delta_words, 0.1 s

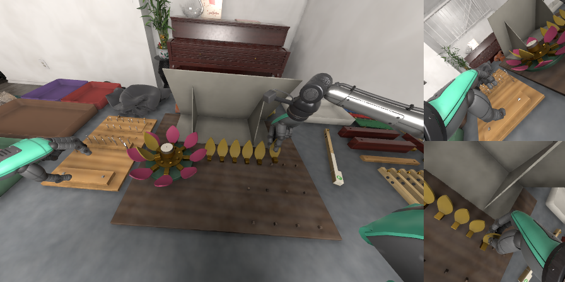R 245 355 337, -1 90 -45, 4 45 89, 0, tips 15 39 123, 27 51 124, 6 52 125, -10 42 56, -22 41 51. L -348 333 226, 15 91 39, -33 42 -84, 58, tips 15 -10 124, 24 -84 125, 6 -83 126, -10 -41 66, -21 -39 60. Base. Camera 429, 4 70 71, 100 -6 0

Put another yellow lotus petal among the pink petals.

R left 10 up 2 near 21 tipright 2 open 1t505532483i493486493m498482489r499501500l501499501 L right 0 open 1t500500500i500499500m500500500r500500500l500499499 B500500500
